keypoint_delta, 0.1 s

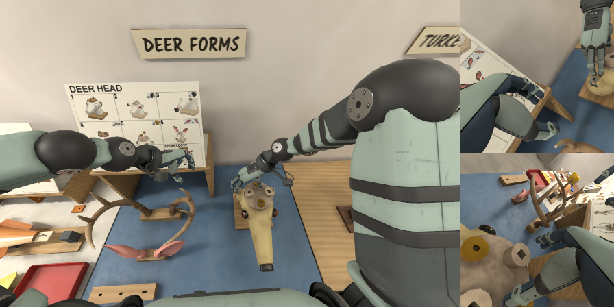R 63 509 285, 0 100 0, -99 0 -16, 81, tips 14 -12 103, 20 87 105, 5 88 105, -8 34 55. L -137 397 271, 24 97 -9, -38 0 -93, 41, tips 13 -13 105, 20 -66 105, 5 -66 105, -8 -34 55. Base. Head -3 48. Camera 750, 0 75 66, 100 0 0

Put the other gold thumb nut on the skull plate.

R494500500500499499500499499t498505502i500500500m500500500r500500500 L499500500501500501501501501t500500500i500500500m500500500r500500500 B500500500
